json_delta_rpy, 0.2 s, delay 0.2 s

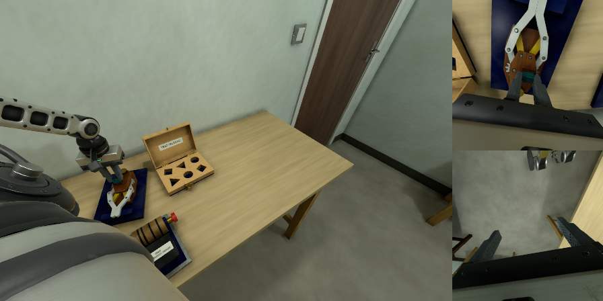R 302 -296 466, 0 0 -100, 0 100 0, 110. L 213 588 68, 0 0 -100, -76 65 0, 22. Base. Head 34 42. Camera 109 47 540, 62 42 -66, 57 -82 0

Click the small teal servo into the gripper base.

{"left": {"position": {"x": -0.1, "y": 0.0, "z": -1.1}, "grip": 0.00}}
